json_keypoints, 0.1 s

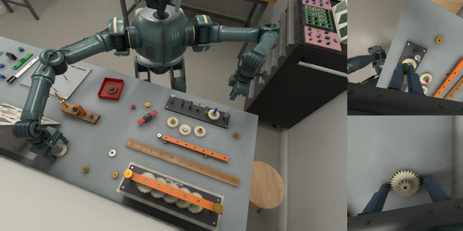R 540 -510 14, 0 0 -100, 89 -45 0, 77. L 431 285 162, 0 0 -100, 96 -29 0, 13. Base. Camera 858 -79 785, -49 11 -86, 14 99 5
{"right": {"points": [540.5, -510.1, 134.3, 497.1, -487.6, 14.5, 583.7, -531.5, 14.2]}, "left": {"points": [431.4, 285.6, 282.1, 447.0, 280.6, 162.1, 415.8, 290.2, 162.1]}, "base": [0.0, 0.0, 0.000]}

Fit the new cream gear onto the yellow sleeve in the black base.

{"right": {"points": [540.7, -510.3, 134.6, 510.1, -494.2, 14.7, 570.8, -525.0, 14.5]}, "left": {"points": [431.2, 285.6, 282.1, 441.1, 282.4, 162.2, 421.7, 288.4, 162.1]}, "base": [0.1, 0.2, 0.000]}
